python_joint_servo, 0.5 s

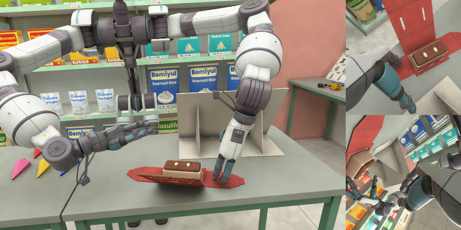R joints 95 29 -111 78 16 70 -51, 663 110 189, 23 94 27, -96 26 -10, 21, tips 21 38 153, 30 79 154, 6 79 154. L joints 117 53 -128 84 115 -54 6, 659 359 66, -61 -7 -79, -76 32 56, 119, tips 21 14 152, 30 -130 154, 6 -131 154. Torso joints 501. Base. Camera 1286 174 463, -94 4 -34, 7 100 -6
right.servo_j([1.666, 0.507, -1.946, 1.359, 0.280, 1.220, -0.886])
right.gripper.move(0.021)
right.move_thumb(0.021, 0.038, 0.153)
right.move_index(0.030, 0.079, 0.154)
right.move_middle(0.006, 0.079, 0.154)
left.servo_j([2.044, 0.927, -2.234, 1.475, 2.016, -0.951, 0.099])
left.gripper.move(0.119)
left.move_thumb(0.021, 0.014, 0.152)
left.move_index(0.030, -0.130, 0.154)
left.move_middle(0.006, -0.131, 0.154)
torso.move(0.501)
base.move(0.000, 0.000, 0.000)

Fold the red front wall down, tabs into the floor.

right.servo_j([1.667, 0.510, -1.945, 1.370, 0.287, 1.217, -0.893])
right.gripper.move(0.042)
right.move_thumb(0.021, 0.026, 0.153)
right.move_index(0.030, 0.089, 0.154)
right.move_middle(0.006, 0.090, 0.154)
left.servo_j([2.031, 0.915, -2.231, 1.453, 2.032, -0.967, 0.084])
left.move_thumb(0.021, 0.013, 0.152)
left.move_middle(0.004, -0.148, 0.150)
